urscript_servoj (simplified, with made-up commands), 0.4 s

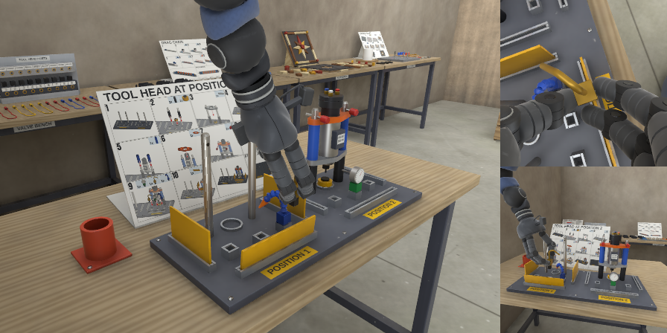R joints 118 3 -131 113 -71 12 20, 662 -75 945, 9 -42 -90, -97 17 -17, 7, tips 0 -17 176, 15 18 179, -15 8 176. Torso joints 713. Base. Camera 180 291 1213, 80 -48 -36, -51 -86 0
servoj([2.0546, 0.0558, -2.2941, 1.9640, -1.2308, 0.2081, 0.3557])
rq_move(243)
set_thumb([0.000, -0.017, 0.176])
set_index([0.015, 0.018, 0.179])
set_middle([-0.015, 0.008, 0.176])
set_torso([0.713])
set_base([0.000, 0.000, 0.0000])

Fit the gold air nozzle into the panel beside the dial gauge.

servoj([2.0613, 0.2040, -2.3933, 1.9484, -1.2092, 0.1393, 0.1897])
rq_move(255)
set_thumb([0.000, -0.010, 0.173])
set_index([0.015, 0.007, 0.175])
set_middle([-0.015, 0.009, 0.175])
set_base([0.000, 0.000, -0.0001])
